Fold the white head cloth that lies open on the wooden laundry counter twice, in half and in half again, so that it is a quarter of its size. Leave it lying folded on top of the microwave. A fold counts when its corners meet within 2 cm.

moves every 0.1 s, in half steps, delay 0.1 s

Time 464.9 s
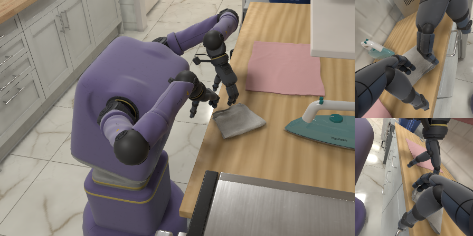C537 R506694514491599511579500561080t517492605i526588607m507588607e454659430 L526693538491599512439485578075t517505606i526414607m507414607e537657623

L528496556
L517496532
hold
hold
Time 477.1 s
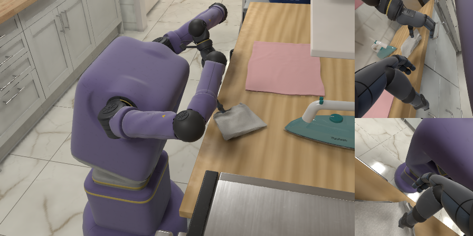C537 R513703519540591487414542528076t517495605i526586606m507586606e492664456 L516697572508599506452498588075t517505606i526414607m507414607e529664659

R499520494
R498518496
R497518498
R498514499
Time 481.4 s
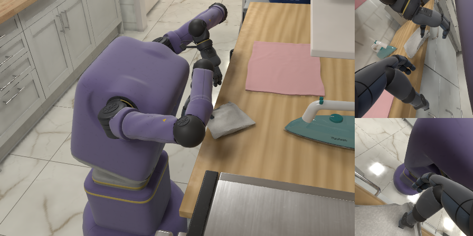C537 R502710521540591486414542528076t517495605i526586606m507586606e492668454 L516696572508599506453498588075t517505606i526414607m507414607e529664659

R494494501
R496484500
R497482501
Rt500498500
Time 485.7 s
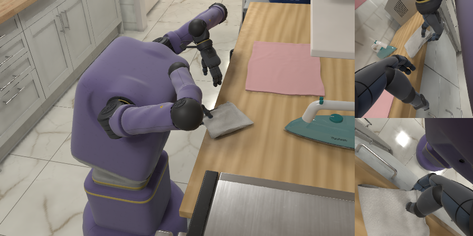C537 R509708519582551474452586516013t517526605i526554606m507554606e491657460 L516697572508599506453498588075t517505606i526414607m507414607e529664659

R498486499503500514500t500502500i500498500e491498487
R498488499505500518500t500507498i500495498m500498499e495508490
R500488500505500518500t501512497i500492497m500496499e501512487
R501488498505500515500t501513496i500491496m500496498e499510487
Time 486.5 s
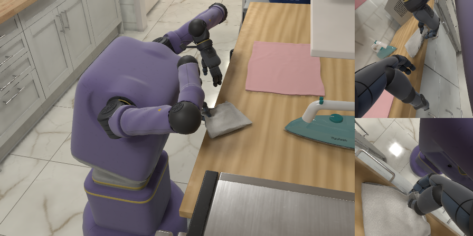C537 R510705519572565476438576519000t518535603i526549605m507549605e490658457 L516696572508599506453498588075t517505606i526414607m507414607e529664659

Rt501508497i500493497m500497499
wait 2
R501472498503500507500i500493497
R506446499506500516500
R509434496507502519500
R512434496507502519500
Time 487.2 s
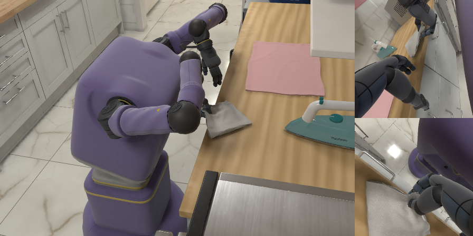C537 R510700519568570478434572521000t518535603i526549605m507549605e489657456 L516696572508599506453498588075t517505606i526414607m507414607e529664659

R518428495508502521500
R524424492509502527500e496482510
R533420490509504530500e491466518
R538420489511508528500e493460529
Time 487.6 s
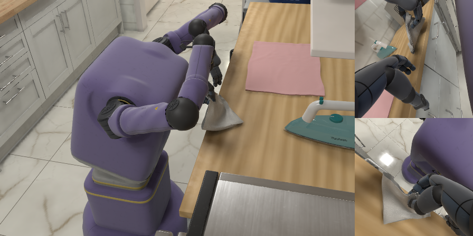C537 R515683517552584482421555527000t518535603i526549605m507549605e487651459 L516697572508599506452498588075t517505606i526414607m507414607e529664659

R536424485512516526500e495464530
R528430482513522525500e500476526
R520442480511528519500e503488518
R515452481509532515500e500492512
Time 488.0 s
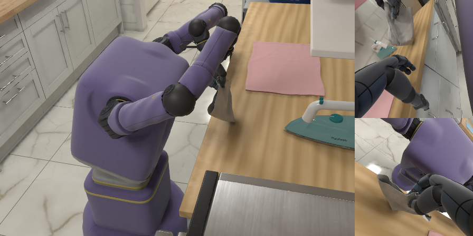C537 R522669514534593485416537540000t518535603i526549605m507549605e486646463 L516696572508599506452498588075t517505606i526414607m507414607e529664659

R512456481510534514500
R507458481509534513500
R506462480508534510500
R506464480508534510500t501508497
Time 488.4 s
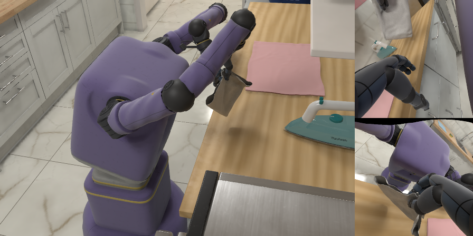C537 R525659510518597486428523565000t517535603i526549605m507549605e485643465 L516696572508599506453498588075t517505606i526414607m507414607e529664659

R504466479509534508500e492494497
R502468475510536506500e494496491
R498472473508536505500
R496474473508536503500
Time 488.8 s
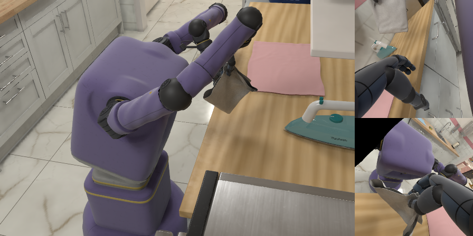C537 R526652506510599488444515581000t517535603i526549605m507549605e484642464 L516697572508599506453498588075t517505606i526414607m507414607e529664659

R494476472506536502500
R492478471506536502500
R494480472507536500500
R493478474507536500500e473494476
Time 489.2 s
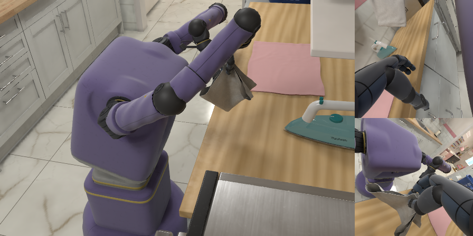C537 R525648499505600492468509594000t517535603i526549605m507549605e479642458 L516696572508599506452498588075t517505606i526414607m507414607e529664659

R491478473507536500500
R491478473507536500500
R494478472506536502500
R494478472506536502500e484508480
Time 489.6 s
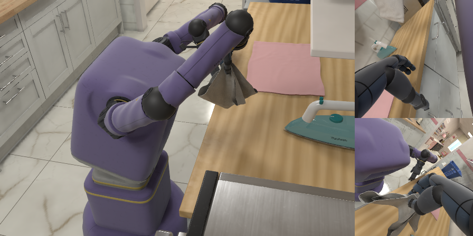C537 R524643493503600497499503600000t517535603i526549605m507549605e471641451 L516696572508599506453498588075t517505606i526414607m507414607e529664659

R494478472507538500500
R492478471507538500500
R491478473506536499500
R493480474504534500500
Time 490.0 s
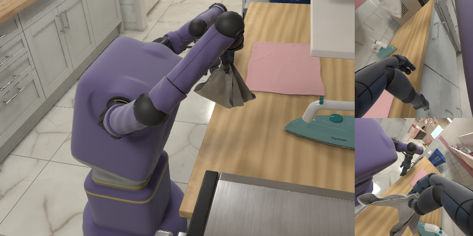C537 R523638486502600501527498596000t517535603i526549605m507549605e466642446 L516696572508599506453498588075t517505606i526414607m507414607e529664659

R493480477506532502500
R495484482504526500500
R495490490503514499500
hold
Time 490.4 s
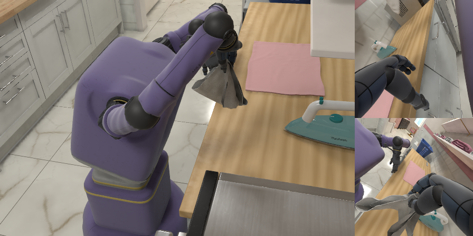C537 R522635482502600504546496589000t517535603i526549605m507549605e462642444 L516696572508599506453498588075t517505606i526414607m507414607e529664659

hold
hold
hold
hold
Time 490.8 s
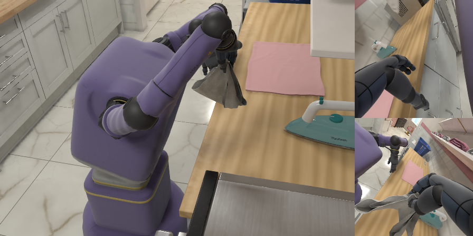C537 R522635482502600504547495588000t517535603i526549605m507549605e461642444 L516697572508599506453498588075t517505606i526414607m507414607e529664659

hold
hold
hold
hold
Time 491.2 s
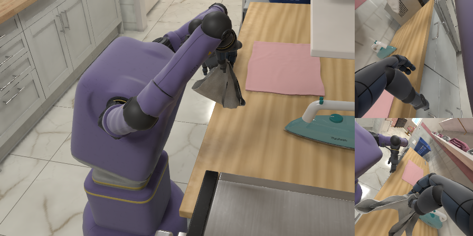C537 R522635482502600504547495588000t517535603i526549605m507549605e461642444 L516696572508599506453498588075t517505606i526414607m507414607e529664659

hold
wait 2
R494488487502514497500e496508491
R489480472504528493500e486512481
R486476463505534492500e475510479
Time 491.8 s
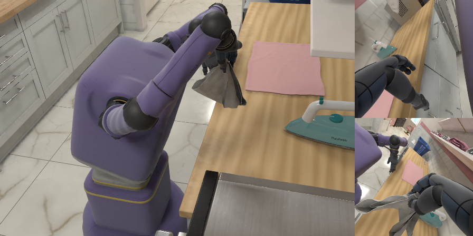C537 R522634481503600505550494586000t517535603i526549605m507549605e461642443 L516697572508599506453498588075t517505606i526414607m507414607e529664659

R488476464504536490500i500493497
R488474464504536490500
R488476464505534492500e481510485
R488476464506534490500e488514485
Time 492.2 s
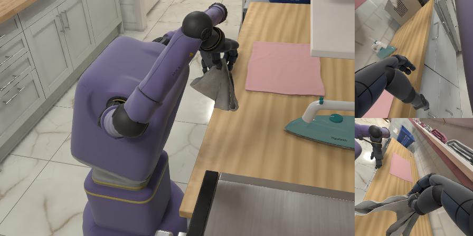C537 R520629471512599506573487567000t517535603i526548605m507549605e453644438 L516696572508599506453498588075t517505606i526414607m507414607e529664659

R489476462505534492500e487512487
R488474464505534492500e485506490
R487476465504536490500e485506490
R487478465504536490500e487508491
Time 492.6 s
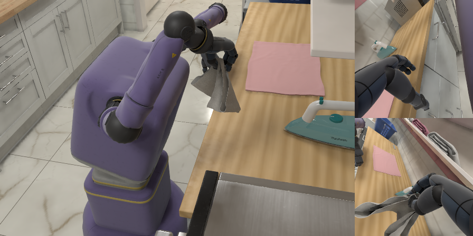C537 R518624463521598506586479546000t517535603i526548605m507548605e449646435 L516696572508599506453498588075t517505606i526414607m507414607e529664659

R488476466505534492500e492506495
R489474465505534492500e495504497
R488474464504534490500e495502497
R488476464502534489500e493504496
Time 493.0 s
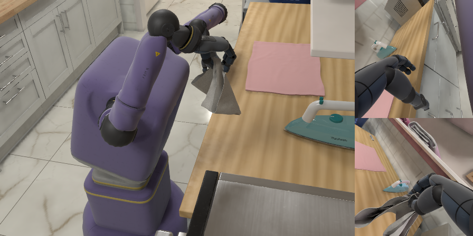C537 R516620456527596504593472524000t517535603i526548605m507548605e447647434 L516697572508599506453498588075t517505606i526414607m507414607e529664659

R489476462502534489500e495504497
R489476458501534487500
R490478453498534485500
R491478451495532485500e496508495
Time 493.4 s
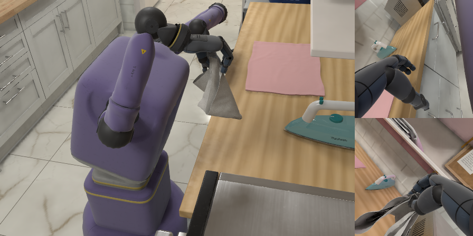C537 R514615445537593496593463496000t517535603i526548605m507548605e444647433 L516697572508599506453498588075t517505606i526414607m507414607e529664659

R493478448494532484500e499510494
R494480446494532484500e502510494
R491480447492532483500e503512492
R493480448492530483500
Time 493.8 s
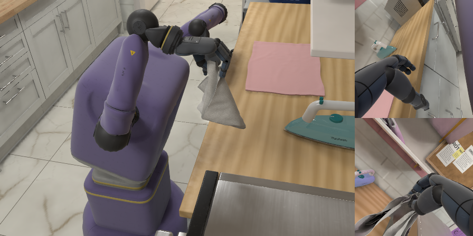C537 R513610433545587482584451476000t517535603i526548605m507548605e444650431 L516696572508599506452498588075t517505606i526414607m507414607e529664659

R494478446492530483500
R494480446492530483500e503512495
R492480445490532482500e506512494
R494480446490532482500e506512494
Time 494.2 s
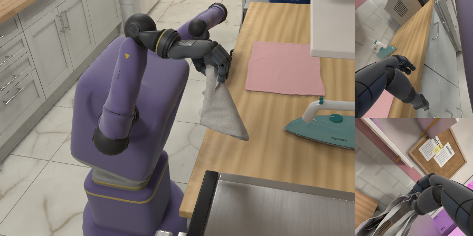C537 R512606420550579465570439462000t517535603i526548605m507548605e443652430 L516697572508599506453498588075t517505606i526414607m507414607e529664659

R492478445491530480500e499508494
R495480440490530482500
R497482434490530482500
R504486431491524485500
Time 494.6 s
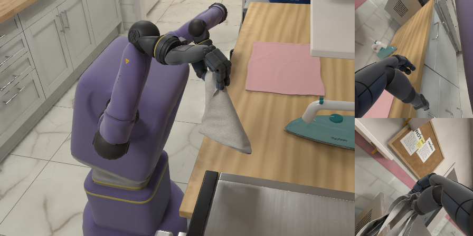C537 R511602408550571450553429453000t517535603i526548605m507548605e443653429 L516696572508599506452498588075t517505606i526414607m507414607e529664659

R507490426490518486500
R511494427489514488500
R513498428488510490500
R513498428487508491500
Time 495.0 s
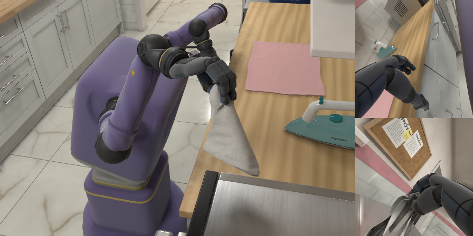C537 R513601390549560437537420453000t517535603i526548605m507548605e444657428 L516696572508599506453498588075t517505606i526414607m507414607e529664659

R512498425488508490500
R513498428488508490500
R513498428488508490500e513502501
R513498428489508491500e517496506
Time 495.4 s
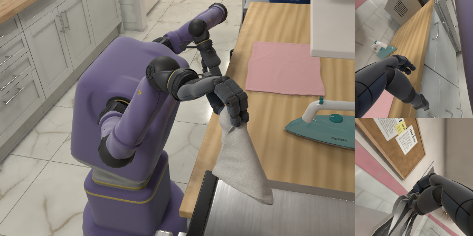C537 R516601373548551429529414458000t517535603i526548605m507548605e446659427 L516696572508599506453498588075t517505606i526414607m507414607e529664659

R512498429489506491500
R512498444490506494500
R507498459492504495500
R503496481
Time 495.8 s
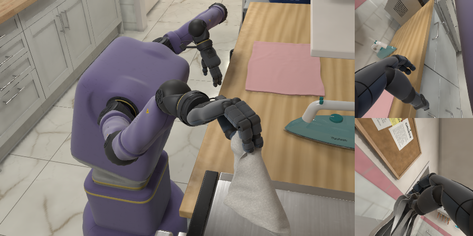C537 R519601358547543423523410464000t517535603i526548605m507548605e451657429 L516697572508599507452498588075t517505606i526414607m507414607e529664659

hold
R498496503
hold
hold
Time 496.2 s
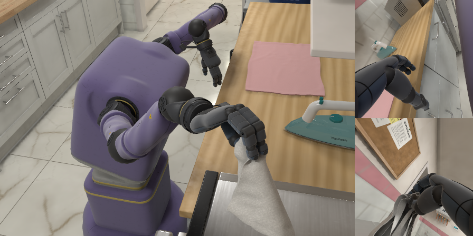C537 R519601356548541422522409465000t517535603i526548605m507548605e451657429 L516696572508599506453498588075t517505606i526414607m507414607e529664659

R498496503
hold
hold
hold
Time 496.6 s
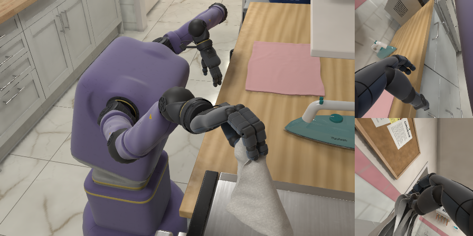C537 R519601356548541422522409465000t517535603i526548605m507548605e451657430 L516696572508599507453498588075t517505606i526414607m507414607e529664659

hold
hold
hold
hold
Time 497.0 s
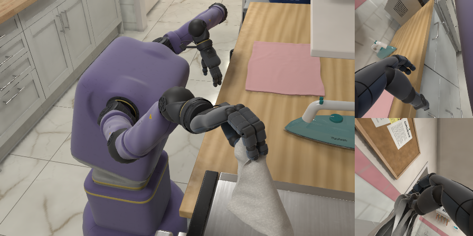C537 R519601356548541422522409465000t517535603i526548605m507548605e451657430 L516696572508599507453498588075t517505606i526414607m507414607e529664659

hold
hold
hold
hold
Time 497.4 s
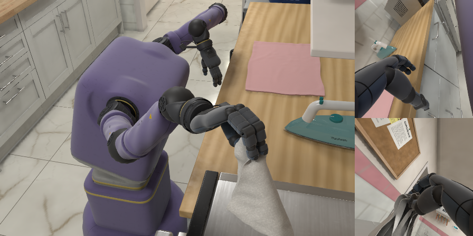C537 R519601356548541422522409465000t517535603i526548605m507548605e451657430 L516696572508599507453498588075t517505606i526414607m507414607e529664659

hold
hold
hold
hold
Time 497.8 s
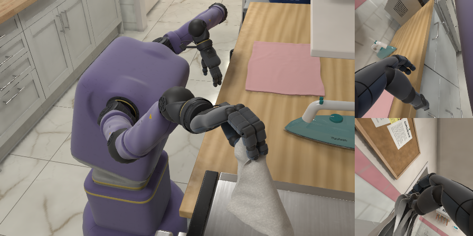C537 R519601356548541422522409465000t517535603i526548605m507548605e451657430 L516696572508599507453498588075t517505606i526414607m507414607e529664659

hold
hold
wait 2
R500498533503504502500
R501498565511508505500
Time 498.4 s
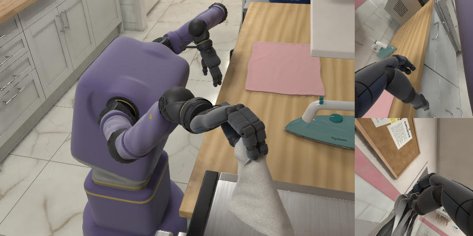C537 R519601356548541422522409465000t517535603i526548605m507548605e451657430 L516696572508599507453498588075t517505606i526414607m507414607e529664659

R501498584515510507500
R502500589516512508500
R506502591515512510500e511482512
R507502593516510508500
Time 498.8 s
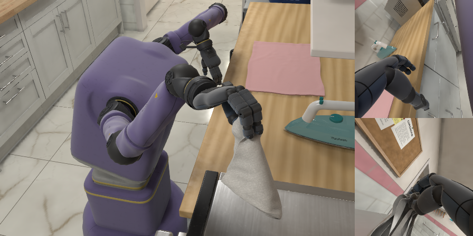C537 R520602372540551424523414455000t517535603i526548605m507548605e451657429 L516696572508599507452498588075t517505606i526414607m507414607e529664659

R507504593521512508500
R511508590524514511500
R516514586526518512500
R519518581529520511500
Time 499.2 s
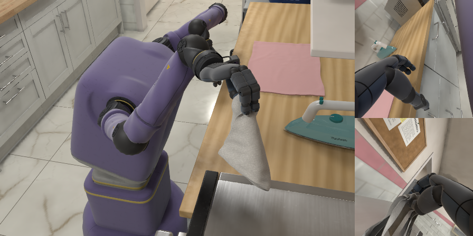C537 R522604392529564429523423441000t517535603i526548605m507548605e456652434 L516696572508599507453498588075t517505606i526414607m507414607e529664659

R522522573531518510500
R524524567532518509500e547462556
R522530559532516509500e547470553
R521536549534514510500e546482551
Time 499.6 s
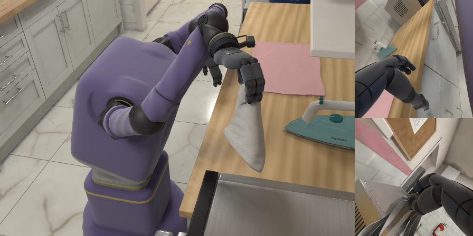C537 R527610408515580442518440422000t517535603i526548605m507548605e466644444 L516696572508599507452498588075t517505606i526414607m507414607e529664659

R525550532537510509500
R521554516535506508500
R516558494533502507500
R512558477530500505500
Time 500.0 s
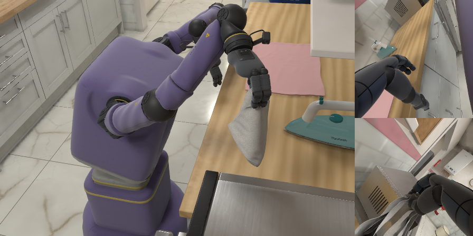C537 R532620416505593464514464408000t517535603i526548605m507548605e474642452 L516697572508599506453498588075t517505606i526414607m507414607e529664659

R505548463522500502500
R500538452515500502500
R492528445509500501500
R489522443
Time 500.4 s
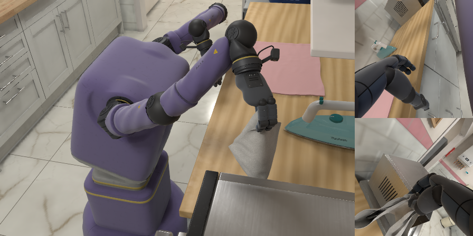C537 R534632409502598482515481403000t517535603i526548605m507548605e476645452 L516696572508599506452498588075t517505606i526414607m507414607e529664659

R486516444
R486512444
R485510445496500500500
R486506448494500498500
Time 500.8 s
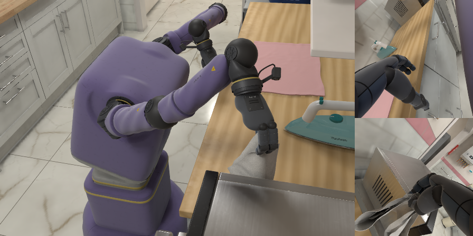C537 R532636394502599483515483403000t517535603i526548605m507548605e475646449 L516696572508599506452498588075t517505606i526414607m507414607e529664659

R485506445492500497500
R484504447489500498500
R481504448489500498500
R483502449489500498500
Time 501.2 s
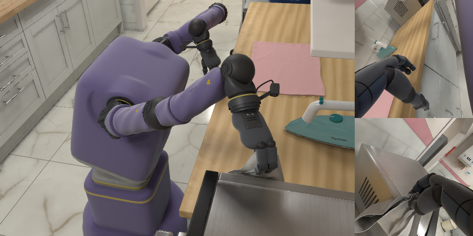C537 R529638382503597477515477404000t517535603i526548605m507548605e473647448 L516696572508599506453498588075t517505606i526414607m507414607e529664659

R483502452488500497500
R485500457485500498500
R481502455485502498500
R483500456485502498500
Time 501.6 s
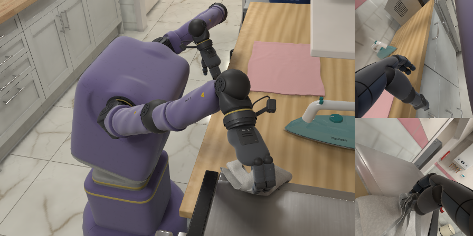C537 R526639370504595468514468406000t517535603i526548605m507548605e472648445 L516696572508599506453498588075t517505606i526414607m507414607e529664659

R485502457485500498500
R485502457483500496500
R483500456483500496500
R484500459483500496500
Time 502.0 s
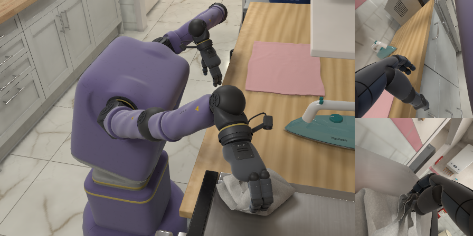C537 R523639361506591458513458410000t517535603i526548605m507548605e470651441 L516696572508599506453498588075t517505606i526414607m507414607e529664659

R486500463485500498500
R485502467488500497500
R491498485492500497500
R495498497
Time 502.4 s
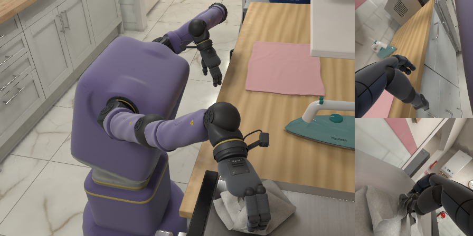C537 R520640351507585448512448416000t517535603i526548605m507548605e467654438 L516696572508599506453498588075t517505606i526414607m507414607e529664659

hold
hold
hold
hold
R494498506
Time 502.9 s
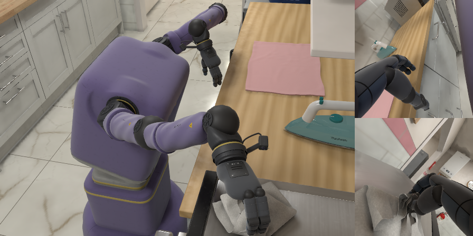C537 R521640351508585448512447416000t517535603i526548605m507548605e468654438 L516696572508599507453498588075t517505606i526414607m507414607e529664659

hold
hold
R497498505
hold
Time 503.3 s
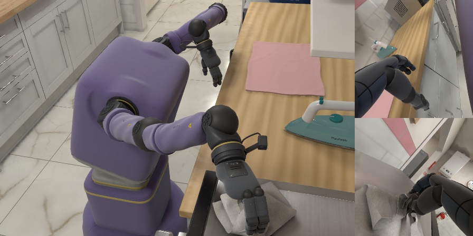C537 R520640351508585448512447416000t517535603i526548605m507548605e467655437 L516696572508599506453498588075t517505606i526414607m507414607e529664659

hold
hold
R499480523
R503462544
R504452557e501480510
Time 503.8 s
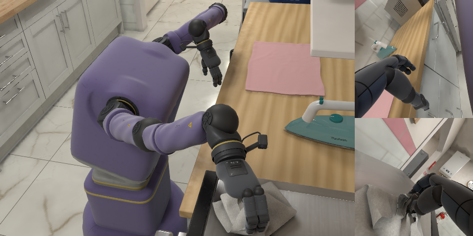C537 R520639352507585448512448416000t517535603i526548605m507548605e467655437 L516697572508599507453498588075t517505606i526414607m507414607e529664659

R503454559502500501500e504476517
R503456559e507478519
R503454562e507480519
R502456563e505482518
